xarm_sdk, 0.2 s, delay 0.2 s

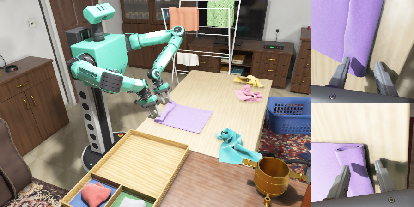R 482 -81 819, 42 1 -91, -91 -4 -42, 43. L 476 102 819, 42 2 -91, -91 -4 -42, 43. Base. Camera 1141 -1219 1668, -43 75 -51, 88 46 -7
right.set_servo_cartesian([481.8, -81.1, 818.9, -154.9, -0.4, -87.7])
right.set_gripper_position(335)
left.set_servo_cartesian([475.8, 102.5, 819.3, -155.0, 0.0, -87.4])
left.set_gripper_position(331)
base.move(0.0, 0.0, 0.0)

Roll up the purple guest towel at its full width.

right.set_servo_cartesian([490.9, -80.5, 806.3, -155.0, -0.4, -87.7])
right.set_gripper_position(352)
left.set_servo_cartesian([484.4, 103.0, 806.9, -155.1, 0.0, -87.5])
base.move(-0.1, 0.0, 0.0)
